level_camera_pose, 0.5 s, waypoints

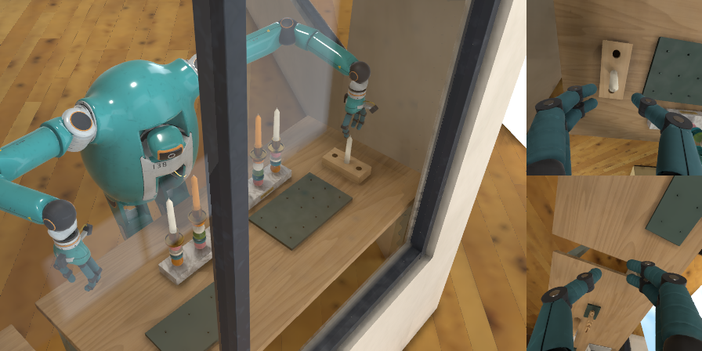R -452 1170 908, 0 100 0, 95 0 -31, 35, tips 0 -27 146, 12 25 146, -12 25 147. L 324 1238 1634, 0 100 0, -61 0 -79, 48, tips 0 33 146, 12 -32 146, -12 -32 146. Base. Camera 1432, 1 67 75, 100 -1 0
R387792477500600500595500469035t500500500i500500500m500500500 L581809659500600500439500421048t500500500i500500500m500500500 B500500500

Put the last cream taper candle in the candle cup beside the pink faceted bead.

Rm500501500 L580832659500600500439500421048
